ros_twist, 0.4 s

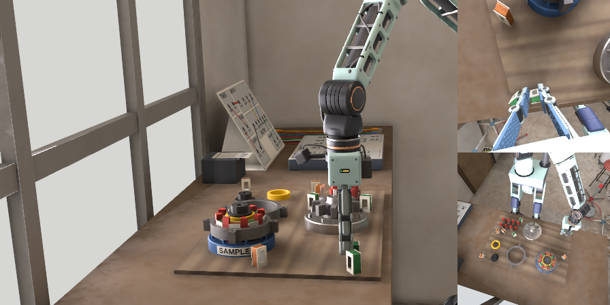R 383 409 53, 0 0 -100, 11 -99 0, 23. Base. Camera 272 1652 495, 26 -95 -20, -97 -25 -6

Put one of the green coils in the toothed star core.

twist: {linear: {x: -0.002, y: -0.041, z: 0.098}, angular: {x: 0.00, y: 0.00, z: -0.33}}
gripper: {position: 0.012}
cmd_vel: {linear: {x: 0.000, y: 0.000}, angular: {z: 0.000}}
